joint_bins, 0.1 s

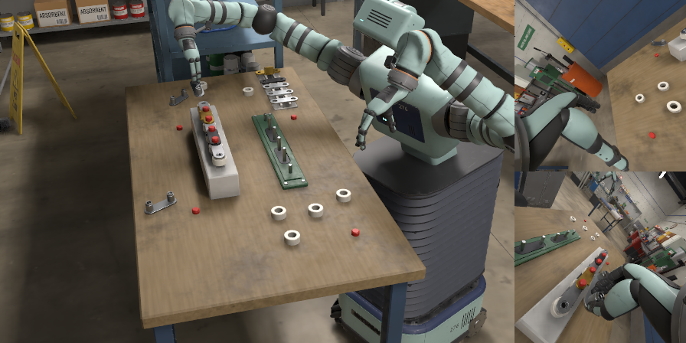R joints 133 94 -101 65 -73 107 82, 557 -429 189, 2 2 -100, 42 91 3, 11, tips 13 27 104, 19 49 105, 6 51 106. L joints 118 85 -48 106 136 -126 94, 516 259 268, 0 0 -100, -100 0 0, 81, tips 13 10 103, 18 -89 104, 3 -90 105. Torso joints 104. Base. Camera 1411 1078 936, -49 -69 -53, -80 60 -4

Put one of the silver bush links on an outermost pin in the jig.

132 143 133 153 128 124 143 0 128 128 128 128 128 128 128 128 128 128 128 128 128 128 128 128 255 128 128 128 128 128 128 128 128 128 128 128 128 128
